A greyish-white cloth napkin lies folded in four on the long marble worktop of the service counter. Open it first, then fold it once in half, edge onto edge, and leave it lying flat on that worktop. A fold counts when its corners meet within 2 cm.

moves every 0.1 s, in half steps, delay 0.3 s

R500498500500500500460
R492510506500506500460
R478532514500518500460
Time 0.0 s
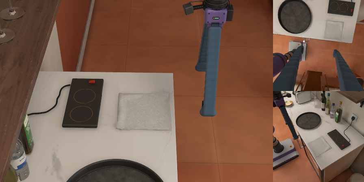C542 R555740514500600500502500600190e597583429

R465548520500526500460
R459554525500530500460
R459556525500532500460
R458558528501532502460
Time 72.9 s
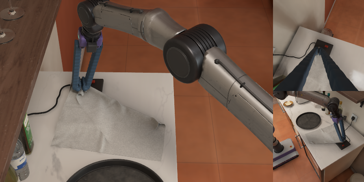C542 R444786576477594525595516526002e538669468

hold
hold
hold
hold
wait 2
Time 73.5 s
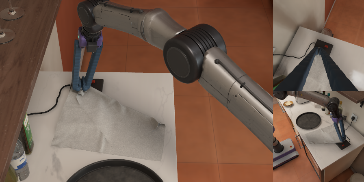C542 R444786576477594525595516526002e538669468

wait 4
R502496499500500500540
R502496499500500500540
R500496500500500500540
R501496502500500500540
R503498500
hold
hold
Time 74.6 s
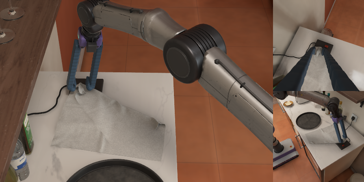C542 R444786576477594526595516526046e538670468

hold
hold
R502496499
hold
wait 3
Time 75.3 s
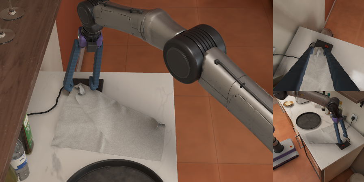C542 R444786576478594525595516526068e538670468

hold
R499500498507488503482
R499502496513476501474
R502500496513474498500
R499504498509476496500
R497506500504484495500
hold
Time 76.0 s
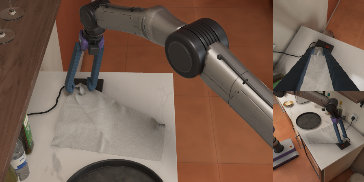C542 R444787575475593528592515535044e539663467

hold
R501496502501500502460
R501496502501500502460
R502496499500500500460
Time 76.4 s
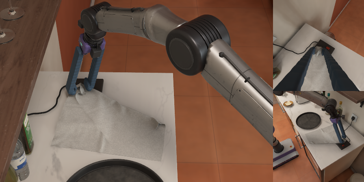C542 R443788575474592529588510547042e539662466

R502498499500500500490
hold
R502496499500500500495
R503496500
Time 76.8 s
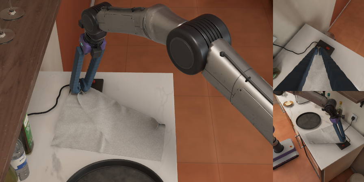C542 R443788575474592529588510547002e539661466

hold
hold
hold
hold
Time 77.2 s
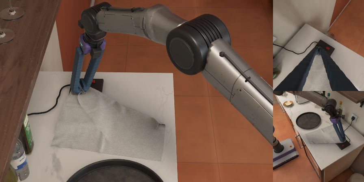C542 R443788575474592529588510547002e539661466

R501492502498506501500
R501488504498512504500
R499486508496520508500
R500484510495524511500
R500488507497516507500
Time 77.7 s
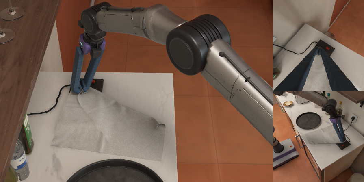C542 R443788575474592529589511545002e539661466

hold
hold
hold
hold
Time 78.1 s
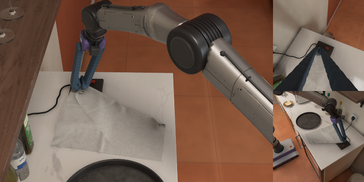C542 R443786577473591530593517532002e540661467

hold
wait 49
R502496503496514505500
R501494504493528510500
R500494507492532513500
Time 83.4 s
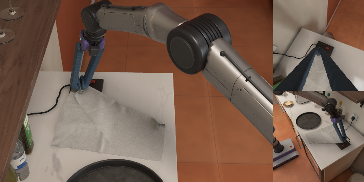C542 R443786577473591530593517532002e540661466

R500494507492532513500
R502494506492532513500
R500494507492532513500
R499494506492532513500
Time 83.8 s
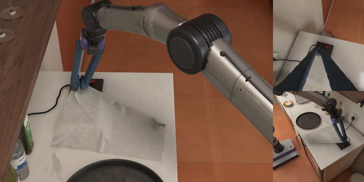C542 R442785578472591531596524515002e540661467

R499494506492532513500
R500494507492532513500
R502494506491532511500
R502496506491530511500
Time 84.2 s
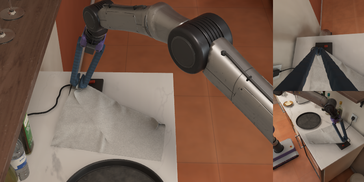C542 R442785580471590532594533489002e540661467

R499498506492530513500
R499496506492532513500
R500496507492532513500
R500496507492532513500
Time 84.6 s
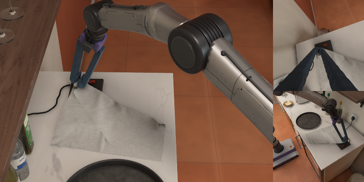C542 R442785581471590533585540465002e541661467

R500496507492532513500
R500496507491530514500
R499496506491530514500
R500498507491532514500
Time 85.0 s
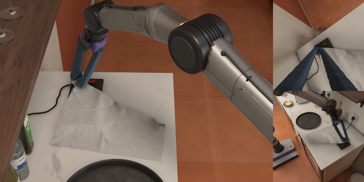C542 R442785583470589534569545443002e541661468

R501496504492532513500
R501496504492530513500
R500496507492530513500
R500496507491532514500
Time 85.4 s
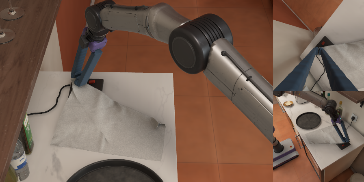C542 R441785584469589534548546425002e541662468

R500498507491532514500
R500496507491530514500
R502496506492530516500
R502500506492530516500
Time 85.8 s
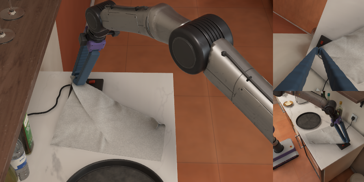C542 R441785586469588536524543413002e541662468

R501498504491530514500
R499500506489532513500
R500502507491532514500
R500498507491530514500
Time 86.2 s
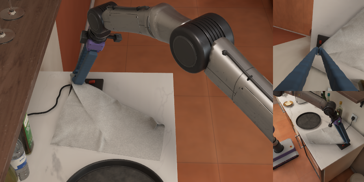C542 R441785587467587537498538408002e542662469

R502496506491530514500
R502500506491530514500
R499500506492528513500
R501496502496518508500
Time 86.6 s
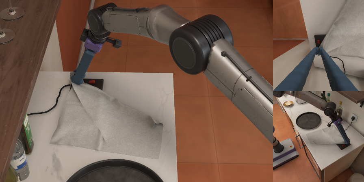C542 R441785588467587538472529408002e542663469

hold
hold
hold
hold
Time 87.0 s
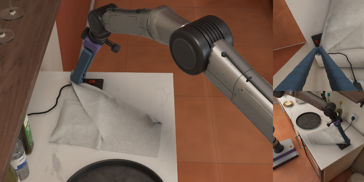C542 R440786589467586538453520414002e542663469

hold
hold
R501496502498500501500
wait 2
R502496499
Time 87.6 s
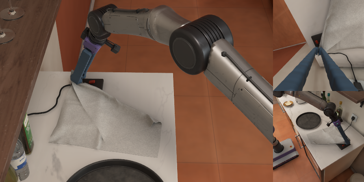C542 R440786589467586539453520414002e542663469

hold
hold
hold
hold
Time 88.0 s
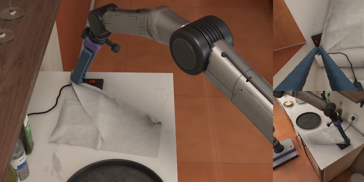C542 R440786589467586538453520414002e542664469

hold
hold
hold
hold
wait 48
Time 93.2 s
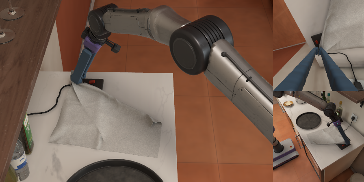C542 R440786589467586538452520414002e542664469

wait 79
R503496500500500500540
R503496500500500500540
R502496499500500500540
R500496500500500500528
hold
R503498500
R503492498
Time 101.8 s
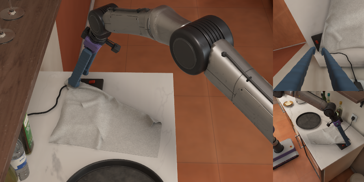C542 R441786589467586538453520414042e542664469

R505474496
R507456493
R518446477
R525448460
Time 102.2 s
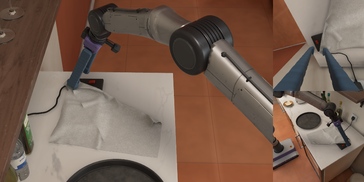C542 R441786589467586538453520414056e542664469

R534456434495498494500
R541468416489496488482
R541478409484494484500
R544484407480494480500
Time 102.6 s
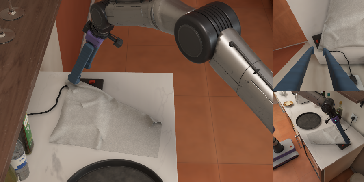C542 R444776585466586539452520414056e545650465

R544492407479494478500
R545498408479492478500
R545502408478492479500
R545508408478492479500
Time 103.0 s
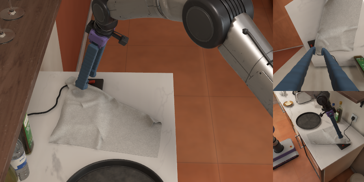C542 R453771566473591531457517411038e547635458

R545514408478492479500
R548516409479492481500
R546520413480492482500
R542526421481492484500
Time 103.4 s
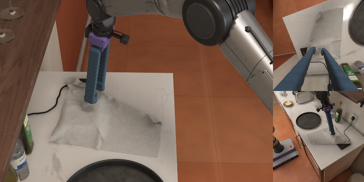C542 R462772546485597517465511407038e546631453

R532536435486496488500
R523540454490498493500
R518534467
R514526478
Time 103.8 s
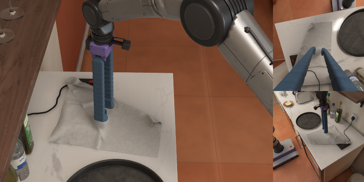C542 R472777527497600504471503404038e545629451

R508512487
R504500495500500500500
hold
hold
